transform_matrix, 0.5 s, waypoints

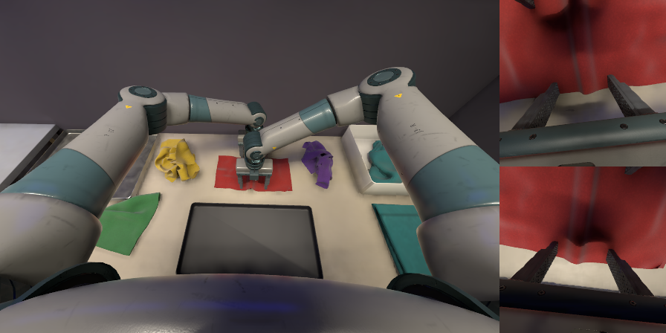R 492 -3 14, 0 0 -100, 0 -100 0, 93. L 635 0 13, 0 0 -100, 1 100 0, 92. Base. Camera 126 2 690, 57 2 -82, 3 -100 0
right matrix: 1.000 -0.001 0.004 0.492 -0.001 -1.000 0.000 -0.003 0.004 0.000 -1.000 0.014; gripper: 0.093
left matrix: -1.000 0.007 0.000 0.635 0.007 1.000 0.000 0.000 0.000 0.000 -1.000 0.013; gripper: 0.092
base: 0.000 0.000 0.000

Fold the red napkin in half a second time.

right matrix: 1.000 -0.001 0.002 0.492 -0.001 -1.000 0.000 -0.004 0.002 0.000 -1.000 0.010; gripper: 0.076
left matrix: -1.000 0.005 0.007 0.635 0.005 1.000 0.000 0.001 -0.007 0.000 -1.000 0.009; gripper: 0.076
